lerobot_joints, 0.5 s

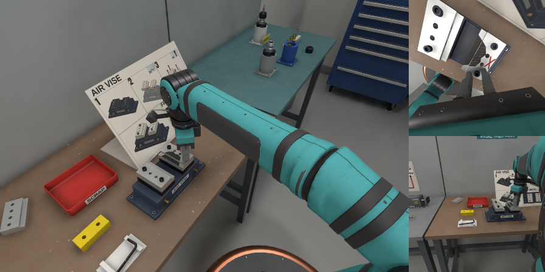R joints 32 -20 117 0 83 120, 393 -211 969, 0 0 -100, 46 -89 0, 21. Camera 165 256 1525, 25 -69 -68, -94 -34 0
{"j1.pos": 32.5, "j2.pos": -19.8, "j3.pos": 116.7, "j4.pos": 0.0, "j5.pos": 82.7, "j6.pos": 119.8, "grip.pos": 19}

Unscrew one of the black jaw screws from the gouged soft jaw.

{"j1.pos": 32.6, "j2.pos": -19.6, "j3.pos": 116.6, "j4.pos": 0.1, "j5.pos": 83.1, "j6.pos": 95.4, "grip.pos": 0}
